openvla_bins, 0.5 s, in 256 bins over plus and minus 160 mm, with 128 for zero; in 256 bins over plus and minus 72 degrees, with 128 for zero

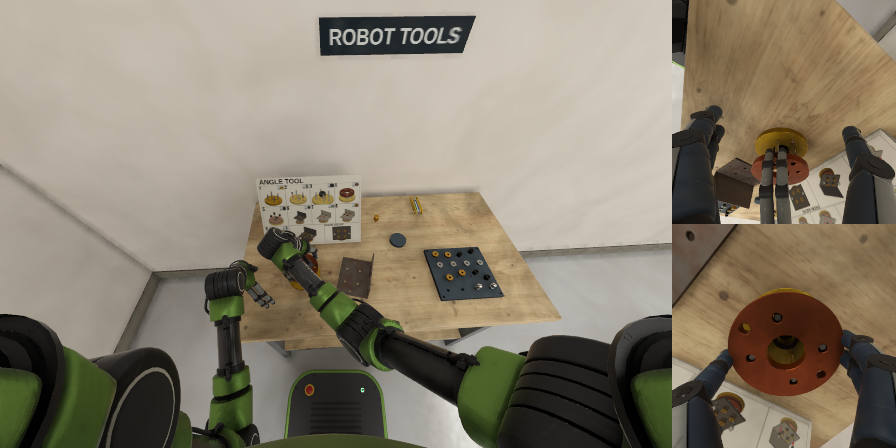R -128 162 860, 1 63 77, -73 53 -43, 111, tips 0 -63 146, 12 65 147, -12 66 146. L -261 214 785, 22 49 84, -50 -68 53, 126, tips 0 75 145, 12 -74 147, -12 -74 147. Base. Head 0 52. Camera 846, 0 -62 -79

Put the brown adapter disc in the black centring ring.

127 135 136 128 128 128 194 128 128 128 128 128 128 128 128 128 128 128 128 128 128 128 255 128 128 128 128 128 128 128 128 128 128 128 128 128 128
